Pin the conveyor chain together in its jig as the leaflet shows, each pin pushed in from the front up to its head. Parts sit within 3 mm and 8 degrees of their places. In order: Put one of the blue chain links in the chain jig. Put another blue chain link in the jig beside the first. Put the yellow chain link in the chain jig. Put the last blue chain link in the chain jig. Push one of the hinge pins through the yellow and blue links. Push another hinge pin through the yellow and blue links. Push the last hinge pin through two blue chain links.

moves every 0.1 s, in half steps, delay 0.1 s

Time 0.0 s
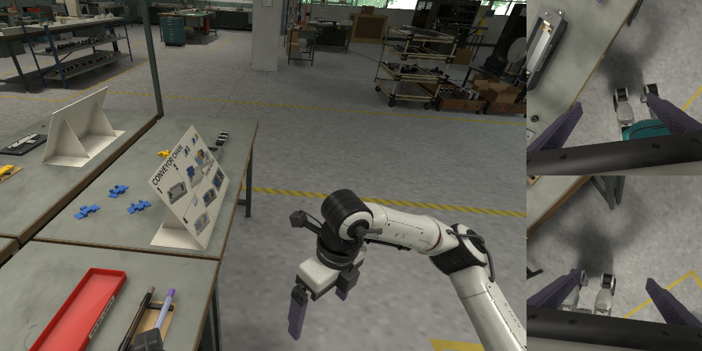C533 R537637332501600500579499561128e602603347 L487628267500600500578500562128e454580203

hold
R500496500 L500496500
R500486500e500486500 L500486500e500486500
R500474500e500472500 L500474500e500472500
R500462500e500462500 L500464500e500462500
R500454500e499458499 L500454500e501458501
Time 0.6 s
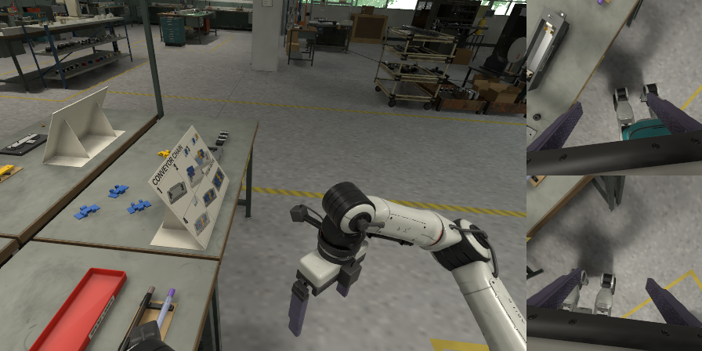C533 R537633332501600500579499561128e602599347 L487623267500600500578500562128e454576203

R500450500e499456499 L500450500e501458501
R500456500e499458499 L500456500e500460500
R500460500e500460500 L500460500e500460500
R500462500e500460500 L500462500e500460500
R500462500e500460500 L500460500e500460500
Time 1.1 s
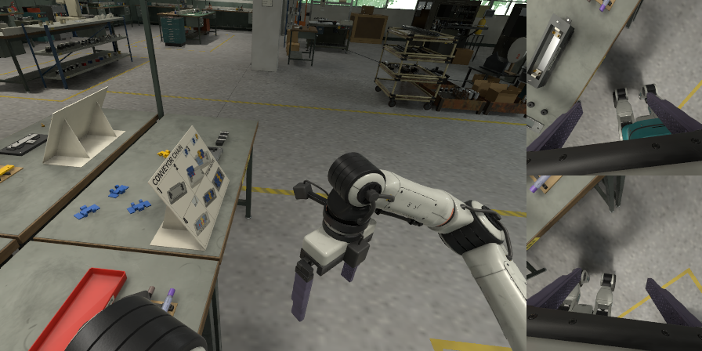C533 R537620332501600500579499561128e602587347 L487611267500600500578500562128e454565203

R500460500e500460500 L500460500e500460500
R500460500e500460500 L500462500e500460500
R500460500e500460500 L500460500e500460500
R500460500e500460500 L500458500e500460500
R500462500e500462500 L500462500e500460500
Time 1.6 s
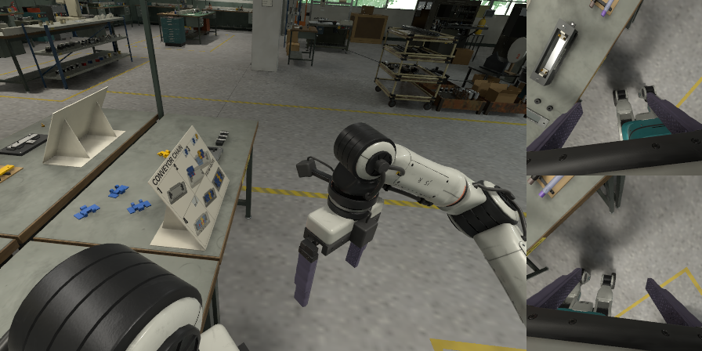C533 R537609332501600500579499561128e602576347 L487599267500600500578500562128e454554203

R500462500e500462500 L500464500e500462500
R500466500e500464500 L500464500e499464499
R500472500e503468503 L500472500e497466500
R500486500e503478503 L500486500e496476499
R500496500
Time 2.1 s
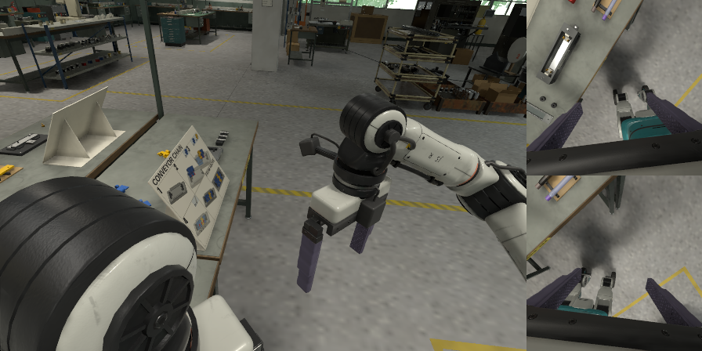C533 R537600332501600500579499561128e602566347 L487590267500600500578500562128e454543203

hold
hold
hold
hold
B501500497
B504500489
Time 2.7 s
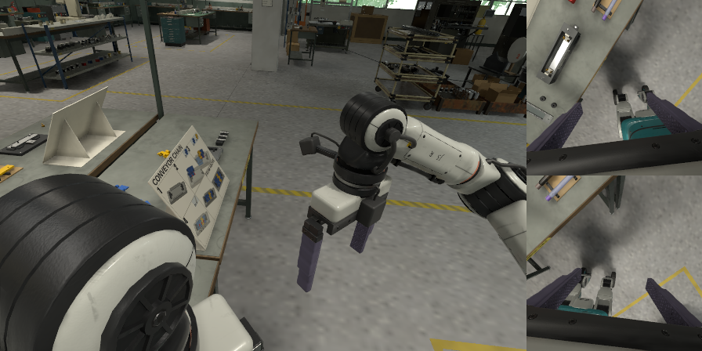C533 R537600332501600500579499561128e602565347 L487590267500600500578500562128e453542203

B509500478
L500500503 B513500467
B517499456
R501500501 B521499447
B524499439
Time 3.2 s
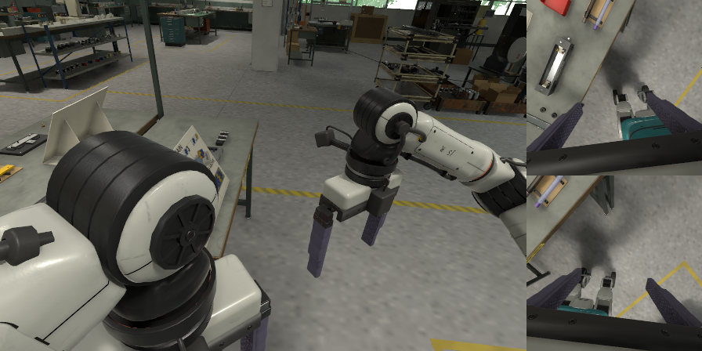C533 R544600339501600500585499553128e611565348 L488590280500600500584500554128e448542219

L500500503 B526498433
R501500501 B528498428
B529498425
B530498424
B529498425
